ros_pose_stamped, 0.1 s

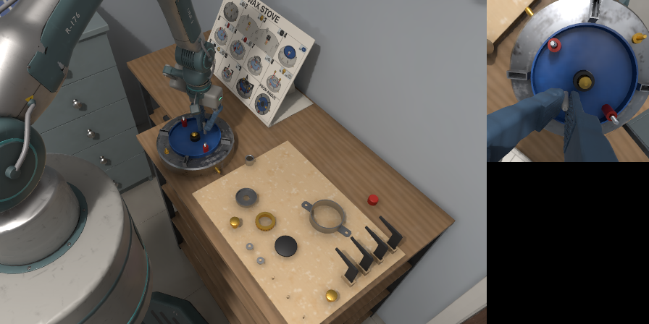R 523 191 78, -1 0 -100, -42 91 1, 7. Camera 70 -460 893, 43 45 -78, 72 -69 -1
pose: {position: {x: 0.5232, y: 0.1913, z: 0.0777}, orientation: {x: 0.214, y: -0.977, z: -0.002, w: 0.002}}
gripper: {position: 0.0073}

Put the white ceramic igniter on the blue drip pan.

pose: {position: {x: 0.5227, y: 0.1920, z: 0.0756}, orientation: {x: 0.214, y: -0.977, z: -0.003, w: 0.001}}
gripper: {position: 0.0047}
